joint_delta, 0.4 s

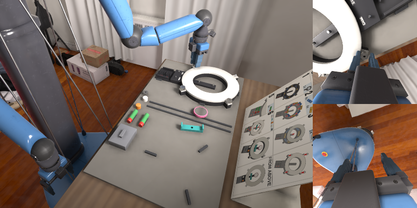R joints -2 -34 86 0 -52 2, 136 -214 554, 0 0 -100, 0 -100 0, 94. L joints 41 15 92 0 -107 -166, 415 505 815, 0 0 -100, -82 58 0, 28. Torso joints 659. Base. Camera 658 -409 1393, -32 65 -69, 88 47 3

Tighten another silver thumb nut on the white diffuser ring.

R498500500500500502500 L501499503500498728505 B500500500
